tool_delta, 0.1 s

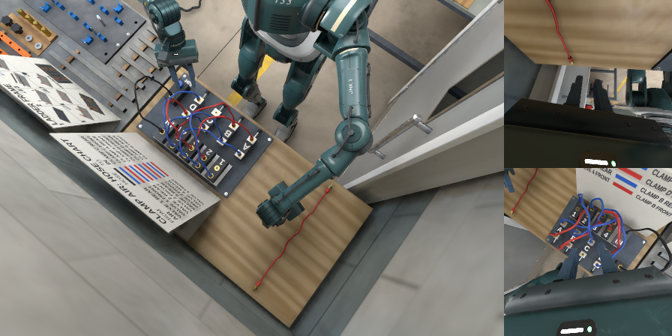R -201 900 435, 9 86 -51, -99 2 -14, 36. L 148 1073 130, 49 79 37, -59 -1 81, 21. Base. Camera 1208, 0 98 19, 100 0 0

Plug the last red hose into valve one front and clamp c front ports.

R509509497503504493501 L483479538493491493500 B500500500
